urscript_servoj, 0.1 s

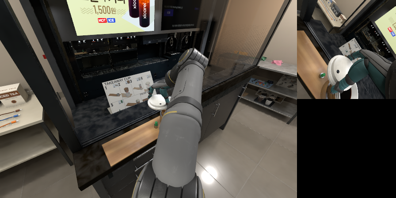R joints 68 -19 14 95 39 84 -65, 332 -152 361, 4 -5 -100, 97 22 3, 81, tips 13 -13 102, 18 89 104, 4 91 105. Torso joints 541. Base. Camera 12 110 651, 69 -46 -56, -55 -83 0
servoj([1.1908, -0.3382, 0.2511, 1.6608, 0.6785, 1.4715, -1.1347])
rq_move(0)
set_thumb([0.013, -0.013, 0.102])
set_index([0.018, 0.089, 0.104])
set_middle([0.004, 0.091, 0.105])
set_torso([0.541])
set_base([0.000, 0.000, 0.0000])

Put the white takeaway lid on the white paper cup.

servoj([1.1643, -0.0756, 0.1867, 1.4100, 0.6831, 1.6435, -1.3743])
rq_move(16)
set_thumb([0.013, -0.008, 0.103])
set_index([0.018, 0.085, 0.105])
set_middle([0.003, 0.087, 0.106])
set_base([0.000, 0.000, 0.0002])
